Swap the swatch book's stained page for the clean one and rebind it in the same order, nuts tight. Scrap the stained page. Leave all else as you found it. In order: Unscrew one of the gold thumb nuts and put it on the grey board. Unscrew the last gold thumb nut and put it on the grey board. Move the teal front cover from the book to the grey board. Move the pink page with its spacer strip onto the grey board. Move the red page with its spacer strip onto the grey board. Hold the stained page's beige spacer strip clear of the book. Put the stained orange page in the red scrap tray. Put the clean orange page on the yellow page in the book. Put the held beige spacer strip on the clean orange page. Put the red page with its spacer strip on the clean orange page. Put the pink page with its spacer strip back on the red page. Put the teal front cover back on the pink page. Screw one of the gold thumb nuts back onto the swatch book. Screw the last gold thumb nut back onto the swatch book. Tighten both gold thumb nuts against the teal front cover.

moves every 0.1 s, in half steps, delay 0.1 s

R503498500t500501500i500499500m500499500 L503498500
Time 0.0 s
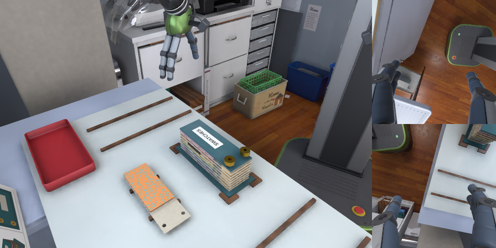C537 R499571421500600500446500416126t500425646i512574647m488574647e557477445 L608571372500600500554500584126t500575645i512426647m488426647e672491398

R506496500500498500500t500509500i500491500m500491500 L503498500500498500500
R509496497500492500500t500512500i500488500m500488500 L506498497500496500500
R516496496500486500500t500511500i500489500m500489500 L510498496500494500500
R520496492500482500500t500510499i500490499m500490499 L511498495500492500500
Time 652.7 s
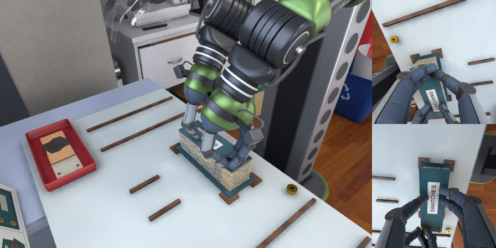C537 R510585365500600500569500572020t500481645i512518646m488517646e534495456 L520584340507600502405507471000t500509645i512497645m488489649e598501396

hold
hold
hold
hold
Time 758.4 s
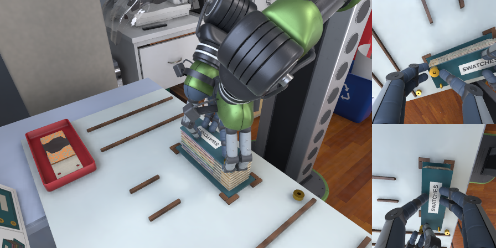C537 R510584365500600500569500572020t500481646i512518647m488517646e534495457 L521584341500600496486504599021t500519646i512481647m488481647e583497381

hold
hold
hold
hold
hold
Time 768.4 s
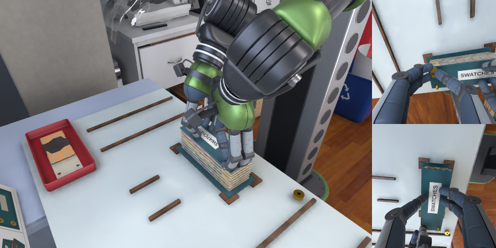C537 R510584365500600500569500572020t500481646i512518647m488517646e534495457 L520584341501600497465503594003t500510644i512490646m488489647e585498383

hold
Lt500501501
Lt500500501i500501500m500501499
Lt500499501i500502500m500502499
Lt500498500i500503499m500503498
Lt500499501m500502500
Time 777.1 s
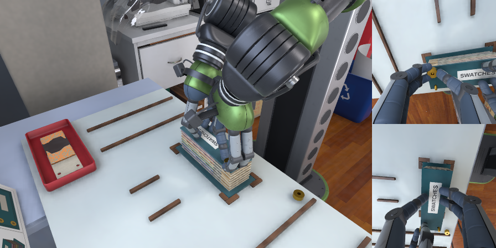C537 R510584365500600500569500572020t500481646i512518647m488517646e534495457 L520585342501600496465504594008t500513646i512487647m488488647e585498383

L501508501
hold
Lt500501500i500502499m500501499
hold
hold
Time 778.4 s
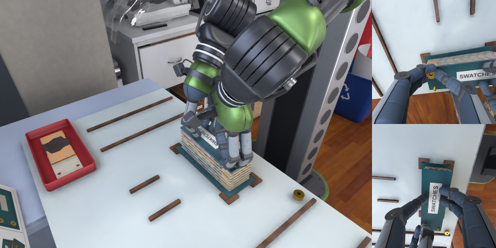C537 R510584365500600500569500572020t500481646i512518647m488517646e534495457 L520586342502600497465504594000t500508643i512496644m488489646e585498383

Lt500499501i500496502m500504499
L501504499497498500500t500500501i500496502m500503500
L501504499497488500500i500495502m500502500
L500504497499476501500t500501502
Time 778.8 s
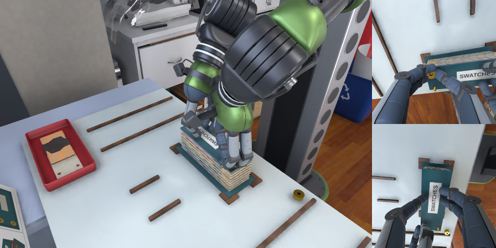C537 R510584365500600500569500572020t500481646i512518647m488517646e534495457 L520586342501600496465504594000t500508643i512496644m488489646e585498383

L500504497500468500500
L500504497500468500500t500502502i500495502
L503504497499478501500
Lt500504501i500494502m500502500
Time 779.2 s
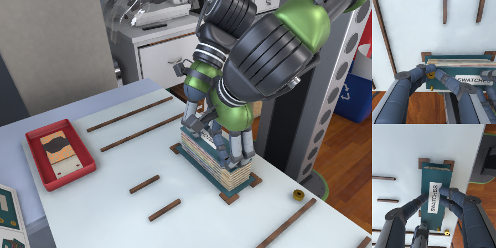C537 R510584365500600500569500572020t500481646i512518647m488517646e534495457 L520585342502600497449504586001t500509645i512494645m488487647e586498384

L503506500t500501500i500497501m500503499
hold
hold
Lt500501501i500499500m500501500
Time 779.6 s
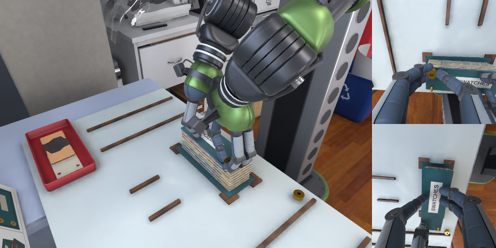C537 R510584365500600500569500572020t500481646i512518647m488517646e534495457 L520585342501600497447504585006t500511644i512490646m488487647e587498385

Li500499500
hold
L503506500499498499500
L503506500499488499500
L501506501500476500500
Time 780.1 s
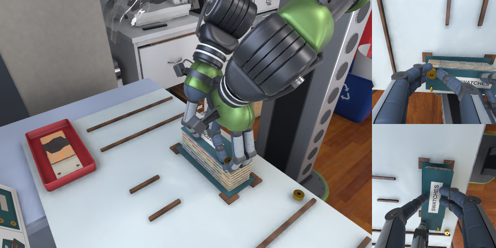C537 R510584365500600500569500572020t500481646i512518647m488517646e534495457 L520585342501600496447504584007t500512645i512489647m488487647e587499385

L503506503500468500500
L503506503500468500500t500499500m500503499
Li500502499
L501506501500490500500t500497500i500504499m500504499
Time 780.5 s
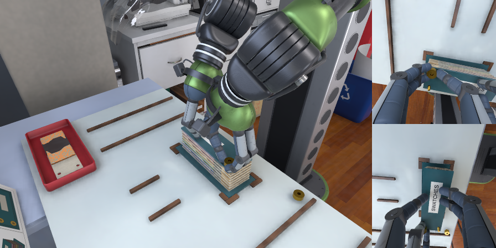C537 R510584365500600500569500572020t500481646i512518647m488517646e534495457 L520585342502600497434504575009t500512645i512487647m488486647e589499387

Lt500496498i500505498m500505498
Lt500495498i500507498m500506498
Li500506498
Lt500494498i500506498m500507498
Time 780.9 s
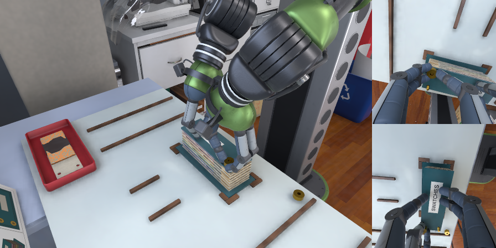C537 R510584365500600500569500572020t500481646i512518647m488517646e534495457 L520585342502600497430504572006t500511644i512488646m488487646e589499387

Lt500491497i500508497m500509497
Lt500493498i500507498m500508498
Lt500491497i500508497m500510497
Lt500495499i500504499m500507498
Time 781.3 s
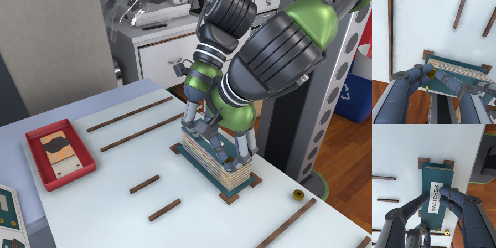C537 R510584365500600500569500572020t500481646i512518647m488517646e534495457 L520586342502600497430504572002t500509643i512491645m488489646e590499387

Lt500498500i500501500m500505498
Lm500506498
Lt500497500i500500501m500505499
Lt500498500i500499500m500504499
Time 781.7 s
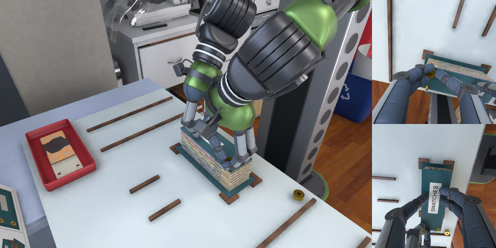C537 R510584365500600500569500572020t500481646i512518647m488517646e534495457 L520585342502600498430503572002t500510644i512493645m488488647e589499387

L503506497497494500500t500499500m500503499
L501506499499482499500t500499500i500498500
L501506499499468499500t500500501i500498501
L501506499499460499500m500502500
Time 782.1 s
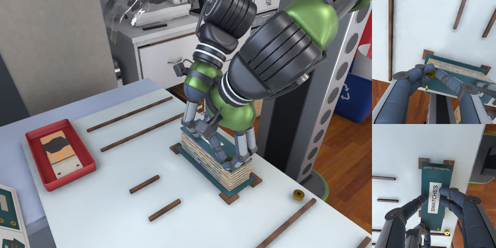C537 R510584365500600500569500572020t500481646i512518647m488517646e534495457 L520585342502600497428504569003t500510644i512492645m488488647e590499387

L501506499497458500500
L501506499499456501500t500502501i500496501m500502500
L503506500499456501500t500500501i500498500m500503499
L501506501500456500500t500502500i500498500m500502499
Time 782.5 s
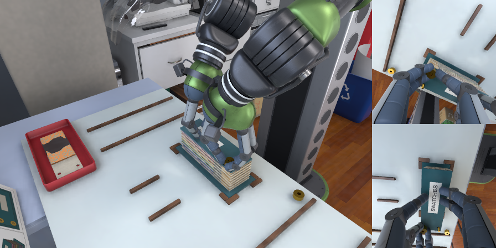C537 R510584365500600500569500572020t500481646i512518647m488517646e534495457 L520585341503600498413504549004t500510645i512491646m488487647e592500390

L501506501499462499500t500499500i500500501m500503499
Li500501500
L500506503499488501500
Lt500500501
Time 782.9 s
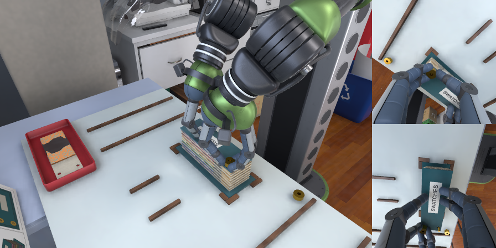C537 R510584365500600500569500572020t500481646i512518647m488517646e534495457 L520585341504600499404505529005t500510644i512490647m488487647e594500392

hold
L500506503500500500500
Li500501500
Lt500502501i500499500m500502500
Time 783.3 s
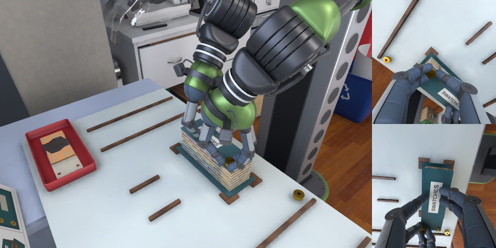C537 R510584365500600500569500572020t500481646i512518647m488517646e534495457 L520585341504600499404504527005t500510645i512489647m488486647e595500392

Lt500501500
Lt500498499i500499500m500503499
Lm500503500
L501504501499492501500
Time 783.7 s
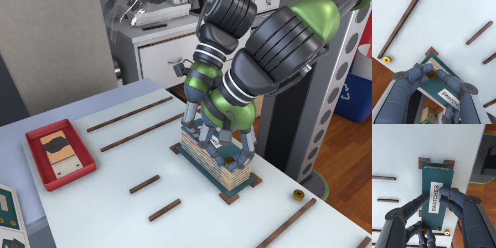C537 R510584365500600500569500572020t500481646i512518647m488517646e534495457 L520586341504600499404505528007t500513646i512490646m488487647e595500392

L501504501500480500500
L501504501500466500500t500499500
L501504501500460500500
L501504501500456503500
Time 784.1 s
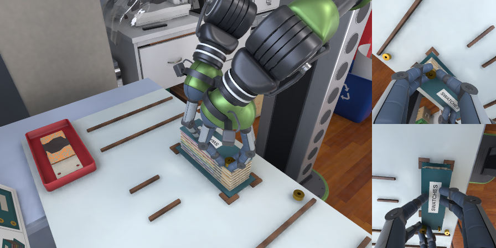C537 R510584365500600500569500572020t500481646i512518647m488517646e534495457 L520586341505600499402505518006t500511645i512490646m488487647e595500393

L501504501500456503500t500501500i500499500m500502499
L500504500499456501500
L499504501500456500500
L499504501499462501500
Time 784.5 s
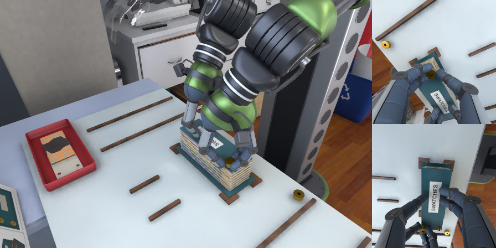C537 R510584365500600500569500572020t500481646i512518647m488517646e534495457 L520586341504600500400504492008t500513646i512489646m488487647e597501395

Lt500498499i500501500m500503499
Lt500496499i500502500
Lt500496498m500504499
L501502501500498500500t500496498i500502499m500505499
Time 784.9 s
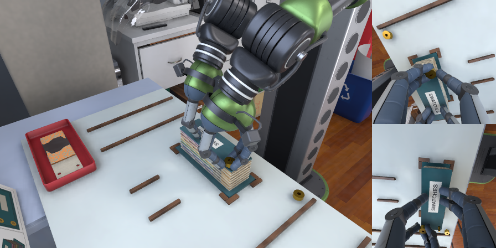C537 R510584365500600500569500572020t500481646i512518647m488517646e534495457 L520586341504600500403504477006t500512645i512490646m488488646e598501396

Lt500497499i500501500m500504500
Lm500504499
Lt500496499i500502499m500506498
Lt500497499i500502499m500505498
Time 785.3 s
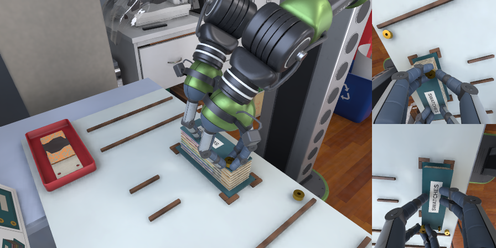C537 R510584365500600500569500572020t500481646i512518647m488517646e534495457 L520586341504600501403504476004t500510644i512490646m488487647e598501396

Lt500499500i500501500m500504499
Lt500499500m500504500
Lm500503500
Li500499501
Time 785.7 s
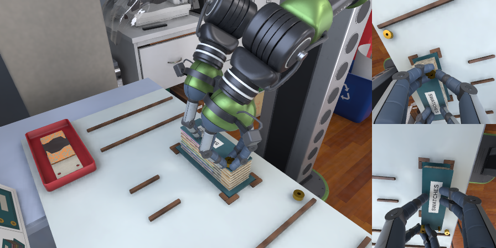C537 R510584365500600500569500572020t500481646i512518647m488517646e534495457 L520586341504600501403504476002t500509644i512492645m488489646e598501396

L499504501t500500501m500502501
Li500498501
hold
Lt500501500m500502500
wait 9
L503500503t500501500i500498501m500501500
L507496504500500503500t500505500i500494501m500497500
L507494504499500504500t500510501i500489501m500492501
L507490504499506504500t500511501i500487501m500490501
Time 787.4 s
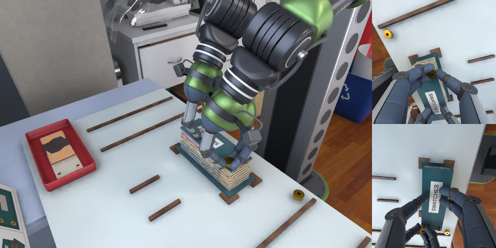C537 R510584365500600500569500572020t500481646i512518647m488517646e534495457 L520586341504600501403504476004t500512645i512491646m488489646e599501396

L507492504500538503500t500508500i500490500m500490500
L504494504499574501500i500495500m500495500
L500496503499602501500
L497498500501610501500
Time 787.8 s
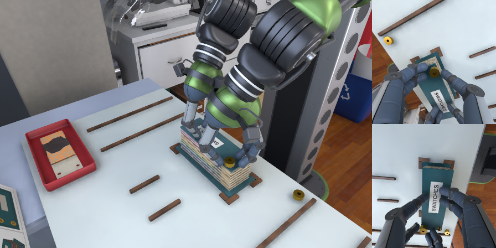C537 R510584365500600500569500572020t500481646i512518647m488517646e534495457 L522585341503600500400503496026t500522645i512479646m488479646e599501397

L497498500501614501500
L497498500501614501500
L501498501500614500500
L501496501501612499500
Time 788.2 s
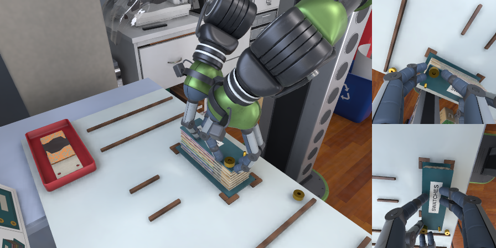C537 R510584365500600500569500572020t500481646i512518647m488517646e534495457 L521585341501600498420502560027t500523645i512478646m488478646e593500390

L501496501501612499500
L500498503501606499500
L500498503501574499500
L500498503501538499500
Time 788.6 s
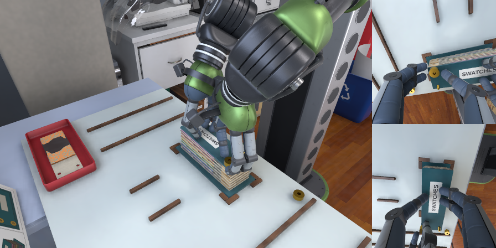C537 R510584365500600500569500572020t500481646i512518647m488517646e534495457 L521584341499600498476502597027t500523645i512478646m488478646e584497382

hold
hold
hold
hold
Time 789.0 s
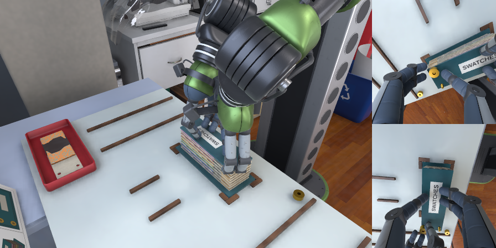C537 R510584365500600500569500572020t500481646i512518647m488517646e534495457 L521584341499600498493501600027t500523645i512478646m488478646e582496380

hold
hold
hold
hold
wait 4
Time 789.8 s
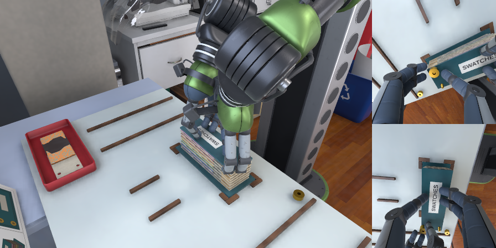C537 R510584365500600500569500572020t500481646i512518647m488517646e534495457 L521584341500600498493501600027t500523645i512478646m488478646e581496380

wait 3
Lt500495500i500504500m500505500
hold
L501500501i500504500
Lt500495500i500504500m500505500
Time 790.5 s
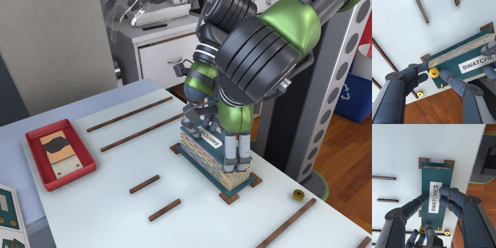C537 R510584365500600500569500572020t500481646i512518647m488517646e534495457 L521584341500600498493501600020t500519645i512481646m488482646e581496380

Li500504500m500505500
Lt500496500i500504500
Lt500497499m500502499
Lt500493497i500505498m500505498
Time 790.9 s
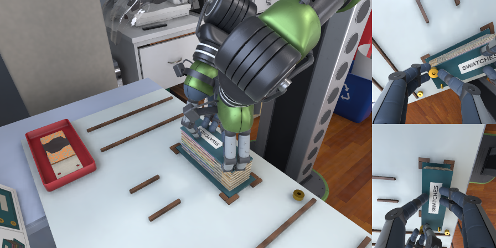C537 R510584365500600500569500572020t500481646i512518647m488517646e534495457 L521584341500600498493501600012t500515646i512486646m488486647e581496380

Lt500489495i500508497m500508497
Lt500490496
hold
Lt500496499i500503499m500504499
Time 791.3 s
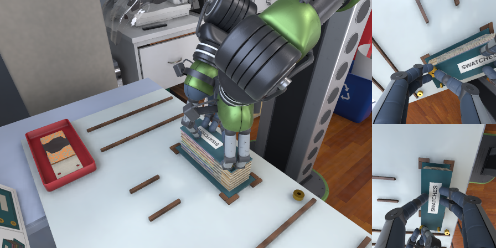C537 R510584365500600500569500572020t500481646i512518647m488517646e534495457 L521584341500600498493502600001t500508642i512491645m488490645e581496380

Lt500496499m500504499
hold
hold
hold
Lt500497500m500503499
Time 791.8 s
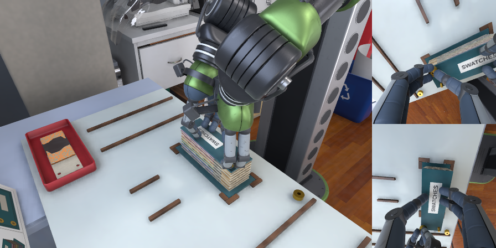C537 R510584365500600500569500572020t500481646i512518647m488517646e534495457 L521584341500600499493501600000t500508642i512491644m488491645e581496380

Li500501500
Lt500498500m500502499
L501506501t500499500i500500501m500501499
Lt500501501i500499501m500500499
Lt500503501i500498500m500499500
Li500498500
Lm500499501
Lt500501501i500501500m500501500
Lt500497500i500504499m500504499
Lt500496499m500505498
hold
Lt500498499m500504498
Lt500499500i500502499m500503499
Li500501499
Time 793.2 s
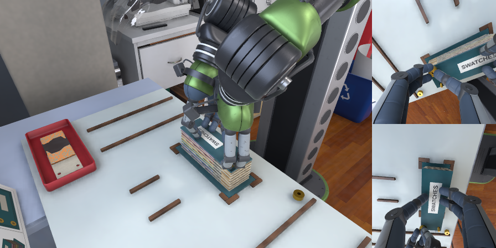C537 R510584365500600500569500572020t500481646i512518647m488517646e534495457 L521584341500600499493501600001t500508642i512490645m488490645e581496380

hold
Lt500498500i500502499
Lm500504498
Lt500497499i500503499
hold
hold
Lm500505498
Lt500496499
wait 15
L501506501499488499500
L501506501499476499500
L501504501500468500500
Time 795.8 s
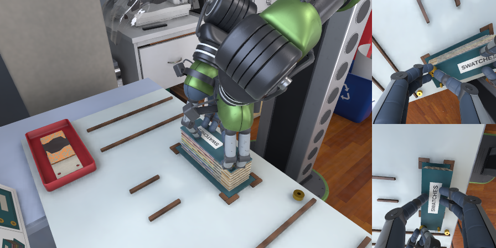C537 R510584365500600500569500572020t500481646i512518647m488517646e534495457 L521584341500600498489502599001t500508642i512490645m488489645e582496380

L501504501499468501500
L501506501499478501500
L501506501
hold
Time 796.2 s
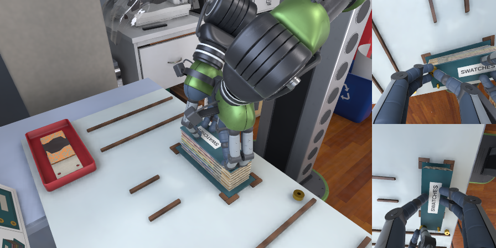C537 R510584365500600500569500572020t500481646i512518647m488517646e534495457 L521584341500600498473502596000t500508642i512491644m488490645e584497382

Lt500497499m500504499
hold
Lt500498500
Lt500499500i500500501m500502500
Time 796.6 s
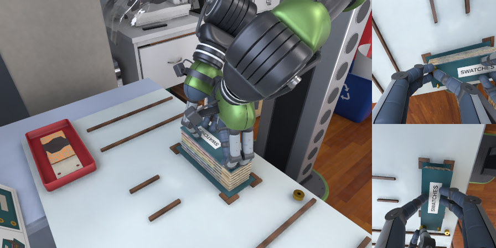C537 R510584365500600500569500572020t500481646i512518647m488517646e534495457 L521584341500600498473502596000t500508642i512492644m488491645e584497382

hold
L501506501500496500500t500500501i500499501m500501501
L501506501500486500500t500500501m500501500
L501506501500476500500t500501501m500501500
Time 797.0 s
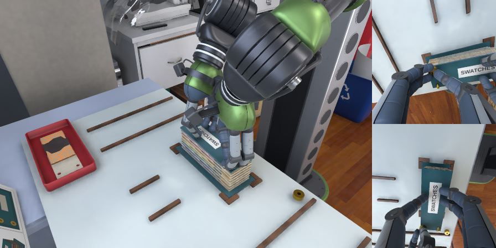C537 R510584365500600500569500572020t500481646i512518647m488517646e534495457 L521584341500600498471502596000t500508643i512491645m488490645e584497382

L501506501499470499500t500502501i500499500m500501500
L501506501499470499500t500503502i500498501m500500501
L501506501500478500500t500503502
hold
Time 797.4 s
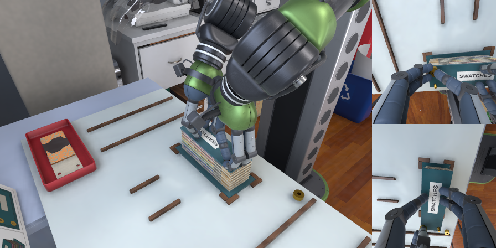C537 R510584365500600500569500572020t500481646i512518647m488517646e534495457 L521584341501600498456502590002t500509643i512490646m488489646e586498383

Lt500503502m500499500
hold
Lt500503501
Li500499500
Lt500504502
